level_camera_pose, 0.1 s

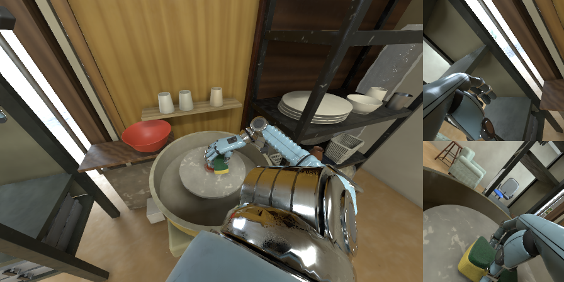R 35 486 446, -6 100 3, -99 -5 -16, 50, tips 16 51 128, 25 118 127, 6 117 127, -11 113 123, -28 115 106. L -459 126 265, 0 100 0, 89 0 -46, 108, tips 16 -23 126, 25 -155 127, 6 -155 127, -11 -156 122, -28 -156 103. Camera 579, 0 62 78, 100 0 0
R509622362494600503401495484050t500500500i500500500m500500500r500500500l500500500 L385531316500600500589500454108t500500500i500500500m500500500r500500500l500500500

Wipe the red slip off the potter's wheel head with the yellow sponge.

R507622362494600503401495484047t499503500i500499500m500499500r500499500 L385532316
